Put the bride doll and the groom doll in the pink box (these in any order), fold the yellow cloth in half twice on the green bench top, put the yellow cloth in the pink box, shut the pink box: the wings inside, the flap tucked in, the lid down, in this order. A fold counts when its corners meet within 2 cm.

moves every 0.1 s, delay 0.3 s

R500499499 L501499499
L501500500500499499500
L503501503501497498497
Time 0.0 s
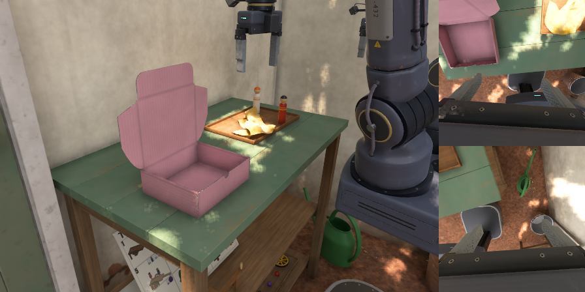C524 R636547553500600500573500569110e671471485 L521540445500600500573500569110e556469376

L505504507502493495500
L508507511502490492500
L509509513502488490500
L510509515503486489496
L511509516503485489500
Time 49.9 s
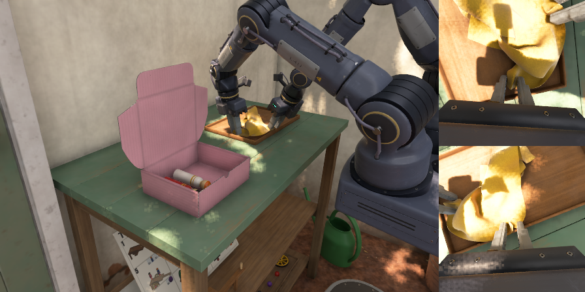C524 R545603511472588539581500558019e594490453 L512607505520598508558495418020e522510436

hold
R503501499 L501503499
hold
R503501499500500499496 L501503499500500500495
hold
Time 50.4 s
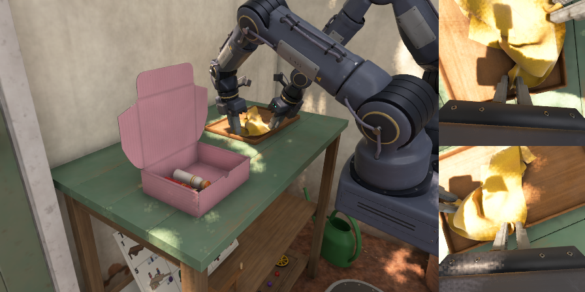C524 R545603511471588538581501558014e594489454 L512607505520598509558496418015e522510435

hold
hold
R503502499499500499497 L501503500500500501497
hold
R504502499 L501503500500500500503
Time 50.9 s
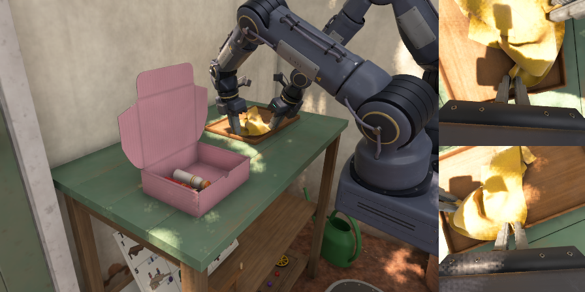C524 R545603511471588539581501558010e594490454 L512607505520598509558495418010e522510435

hold
L501503499500500500495
hold
hold
L501503499
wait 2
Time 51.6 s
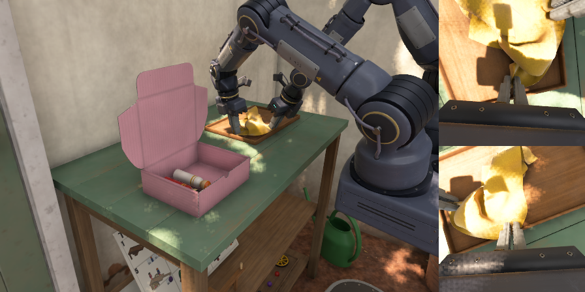C524 R545603511471588538581501559005e594489454 L512607505520598508558496418006e522510435

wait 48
R504500498 L500500499
R505497498499501499500 L500496499501498501500
R505492499499502498495 L501488498502496502500
R504486501499502499500 L503481498502495502500
R504482501498502499500 L503477497501493501500
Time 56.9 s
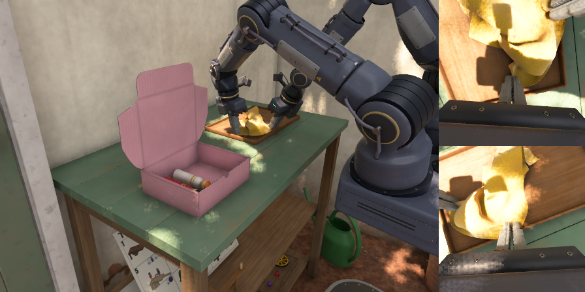C524 R545603511471588538581501558005e594489454 L512607505520598508557495418002e522509435

R505481501498502499500 L503478497501491500500
R505481501497502500500 L503479495500489499500
R507481500497502500500 L503481493499488498500
R509482501496502500500 L503482493498486497500
R509482501495502501500 L504483493498485497500
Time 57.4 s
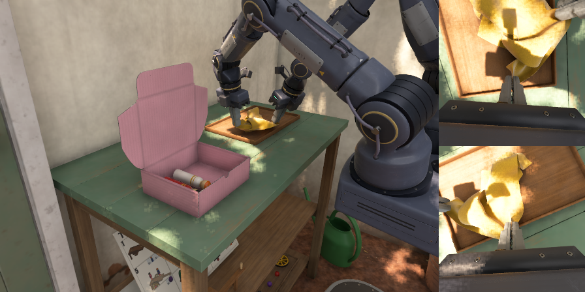C524 R547596511475589537583501556002e599485453 L513598504517598513566499425002e525502431

R510482501494503501500 L504483493498485497500
R510482500494503502500 L504482493498485497500
R509482500494502502500 L503482493498486497500
R509481501494502501500 L503482493498485497500
R509483500495502501500 L503484493497486497500
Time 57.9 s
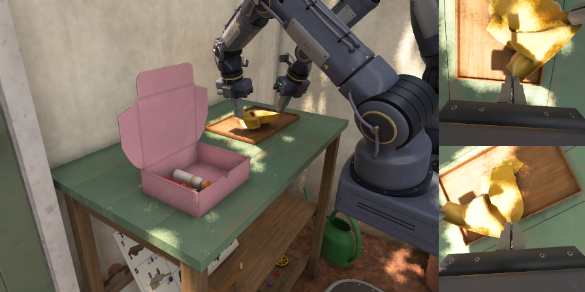C524 R551587512475592530585506552002e608478457 L514589500518597514582493444002e527495426

R508485500496502501500 L502485493498487498500
R506490500497501500500 L501489494499490499500
R505494500498501500500 L500493496499494499500
L498496497499497500500
R503499500
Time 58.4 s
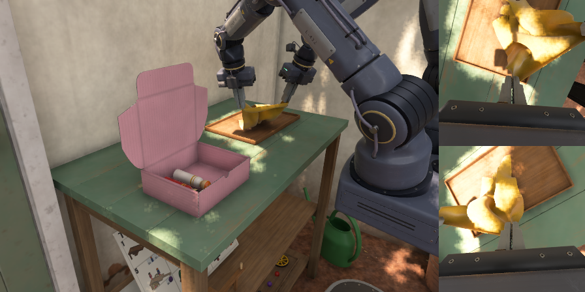C524 R554578512473594523587514548002e617473462 L516581497519597516593487466002e531489422

R503500500500500499500
hold
hold
hold
hold
R503498500500499499500 L499497499500498501500
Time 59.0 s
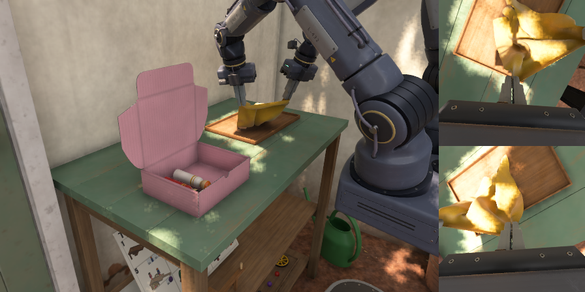C524 R555577512473594521587515547002e619472463 L516579496520597516595485472002e531488421

R502495501500498499500 L500493499500495501500
R502491501499497499500 L502487498500491500500
R502487501499496500500 L503482498499488500500
R502482501498494500500 L505478499499485500500
R502479501498493500500 L506477498500484499500
R502477502498493500500 L507477498500484499500
R501477501498493500500 L507476498500484499500
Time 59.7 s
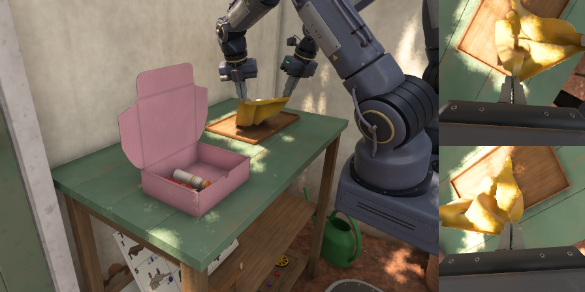C524 R555573512472594519585515550002e622471464 L517574496519597518597484483002e534485419

R502477501498493500500 L509477497499484499500
R503478501498494499500 L511477495499484499500
R505478500498494499500 L514478492499483499500
R507478499498493499500 L516478490499483500500
R509478499499493500500 L516478489499483500500
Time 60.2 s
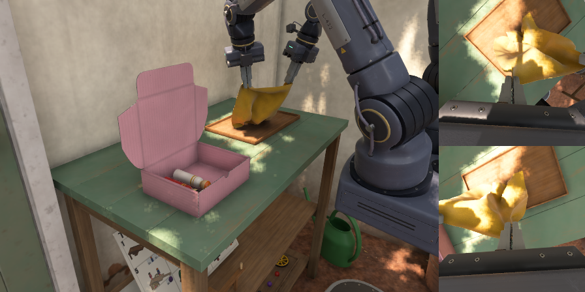C524 R555563513471595511579517559002e630468468 L520563495514596522598483512002e540479414

R509479499499494499500 L516478489499484500500
R509479499499494499500 L515479489499484499500
R509479498499494499500 L516480489499484499500
R511480498499494499500 L517480489499484499500
R512482497499493499500 L520482488499484500500
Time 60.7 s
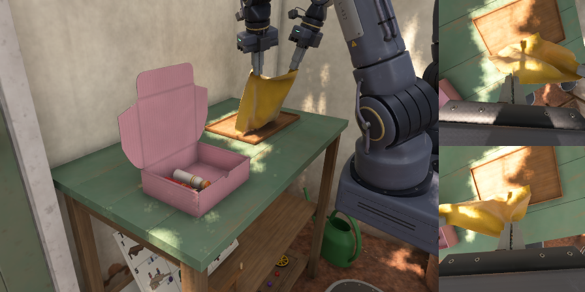C524 R559551513471596506572518567002e638467471 L528552490508597524590483541002e549472405

R514484496499493499500 L522485487499484500500
R516486496499493499500 L526488486500484500500
R516489495500494500500 L527490485500484500500
R515492496500494500500 L525492486500485500500
R511494497500496500500 L519494490500488500500
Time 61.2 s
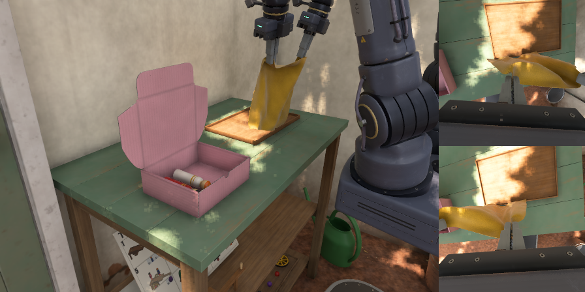C524 R564542512473596501564518575002e645466472 L537542484502597524574483565002e556469396

R507496498500497500500 L513496493500492499500
R503498498 L506499496
L503499498
R501500499
hold
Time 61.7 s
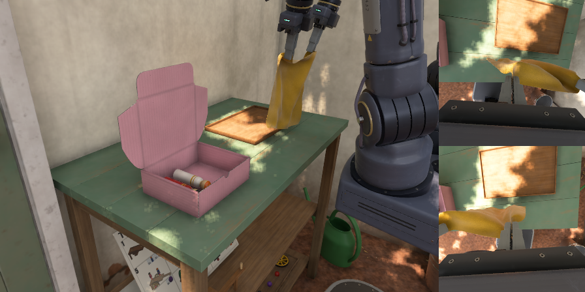C524 R570538511473596498557518580002e653466474 L547539479496597524558482580002e559467388

hold
hold
hold
hold
hold
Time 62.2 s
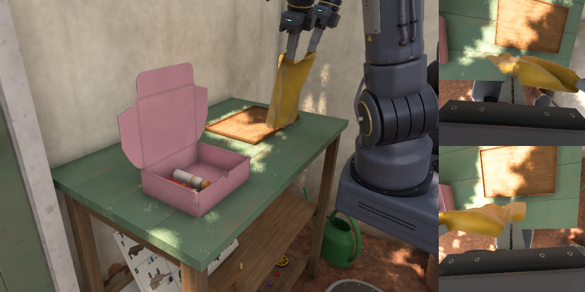C524 R571538510473596498557518580002e653466474 L548539478497597524557482580002e559467388

hold
hold
hold
hold
hold
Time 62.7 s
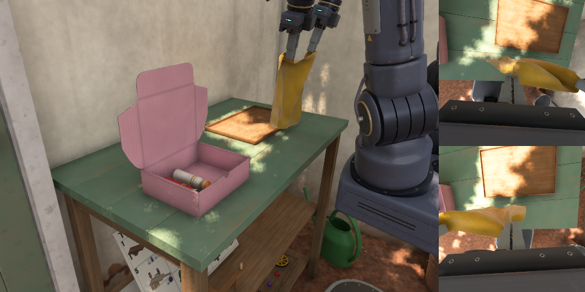C524 R571538510473596498557518580002e653466474 L548539479497597524557482580002e559467388

hold
hold
hold
hold
hold
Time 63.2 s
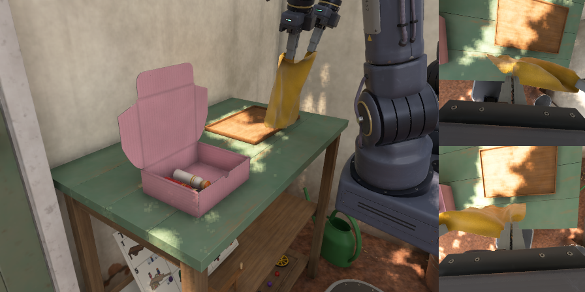C524 R571538510473596498557518580002e653466474 L548539479497597524557482580002e559467388

hold
hold
hold
hold
hold
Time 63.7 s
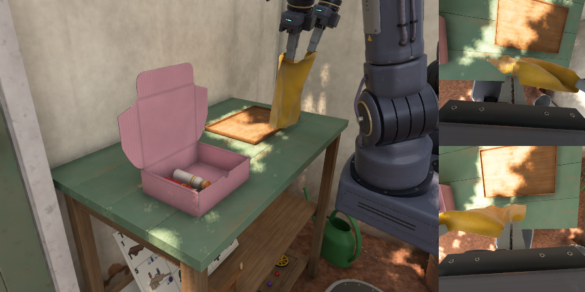C524 R571538510473596498557518580002e653466474 L548539479497597524557482580002e559467388

hold
hold
hold
R503500497 L503501497
R507500495500500499500 L506503495
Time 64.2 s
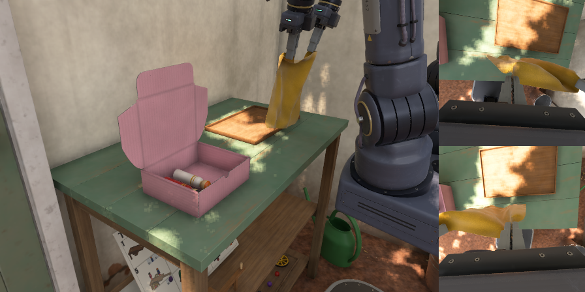C524 R571538510473596498557518580002e653466474 L548539479497597524557482580002e559467388

R512501491499500499500 L511505492
R515502488499499499500 L514506490499500500500
R517503487499499498500 L516507489499500499500
R517503488 L516508488
R517503488499500498500 L515508488499500499500
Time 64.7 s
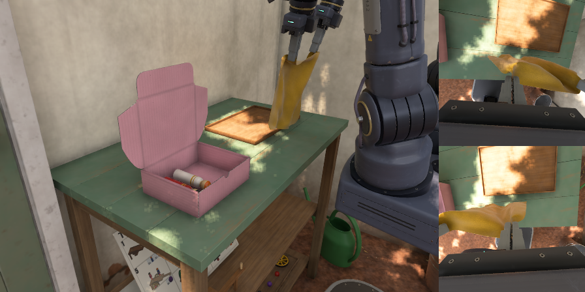C524 R573538509474596498557518580002e656466474 L550540477496597524557482580002e560467387

R517502488498500498500 L516508488499500499500
R518502487498499498500 L516508488
R518503488 L516508488500500499500
R517505488499500499500 L516508488
R516506488 L516508488
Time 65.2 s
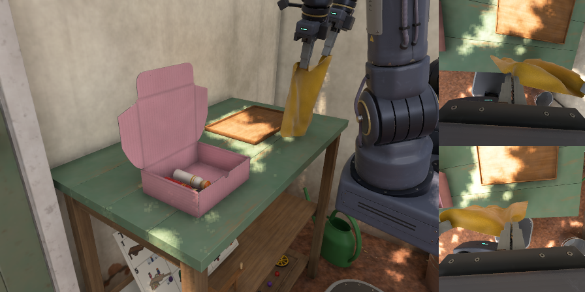C524 R581540503476597495557518580002e665467475 L558544471498597522557483580002e560467383

R516507488 L515508488
R516507488 L515508488
R516507488 L516508488
R515507488 L516508488
R515508488500499499500 L516509488
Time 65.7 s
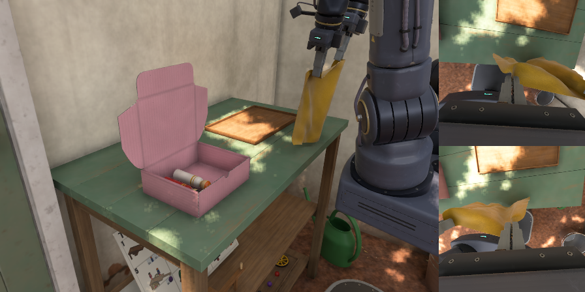C524 R589543497478597494557518580002e676470478 L566549466499597522557482580002e560467378

R515509489e516508509 L516509489
R511512492 L512511492
R507515494 L508514495
R503517497 L504517496
R501518499 L501518498
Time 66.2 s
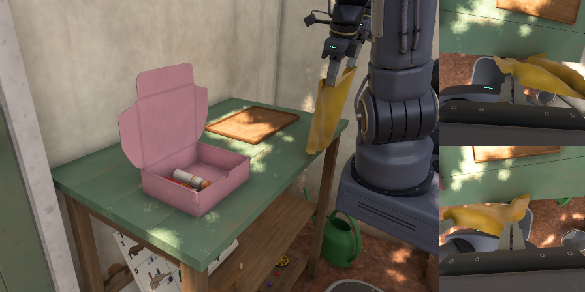C524 R597547491479597494557518580002e685474482 L574554460498597522557482580002e561468375

R499518500 L499519500
R497516501 L497517501
R493510505 L493511504
R489506508 L488506507
R485503510 L485503510
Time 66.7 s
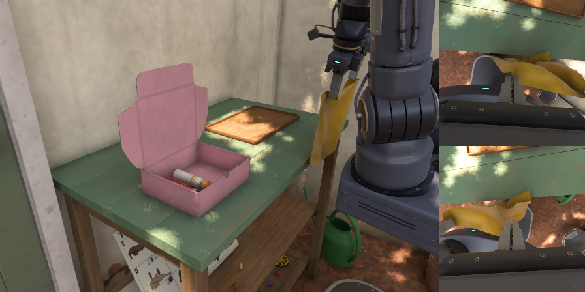C524 R599556490479598494557518580002e684473482 L576562459499597522557482580002e561467379

R484502511 L484502511500500500500
R484501511 L483502512
R484502511 L484503511
R485505510 L485505510
R486508510 L485507509
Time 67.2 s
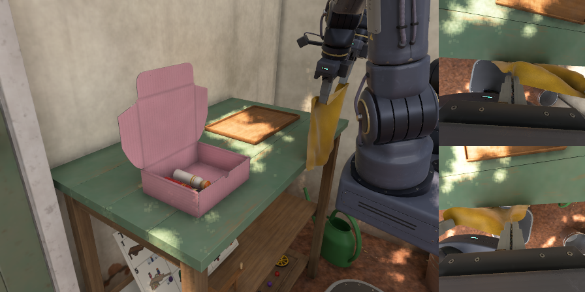C524 R593560495479598493557518580002e672468477 L570566463499598522557482580002e561467385

R486509509 L486508509
R487508508 L487509508
R490506506 L490507507
R494504504 L494505505
R497502502 L498502502
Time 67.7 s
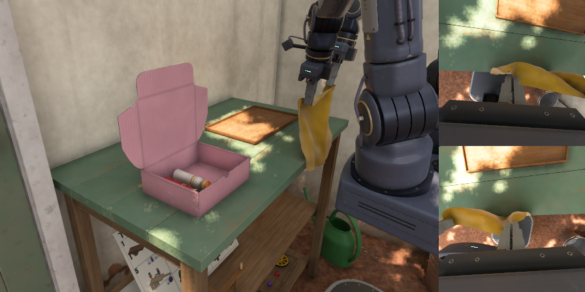C524 R585563500479598493557518580002e657466474 L561569469499598522557483580002e559467392

hold
hold
hold
hold
hold
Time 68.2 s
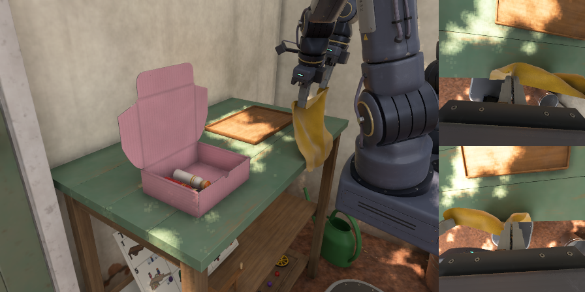C524 R581566503479597494557518580002e651466474 L558572471499598522557482580002e558467396

hold
R501500498
hold
R501499499
hold
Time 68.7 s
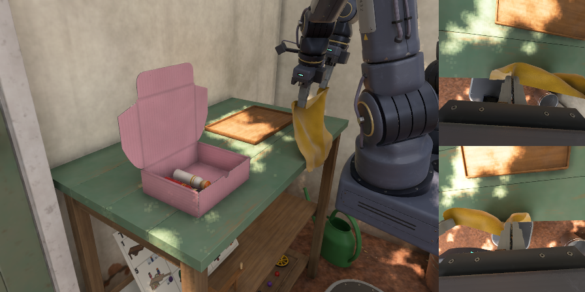C524 R581566503479597494557518580002e651466474 L558572471499598522557482580002e558467396

hold
R499501500 L499501500
R496502502 L496502502499500499500
R493505505499500499500 L492504505
R490506507 L490506507499500498500
R489507508499499498500 L488507508499500498500
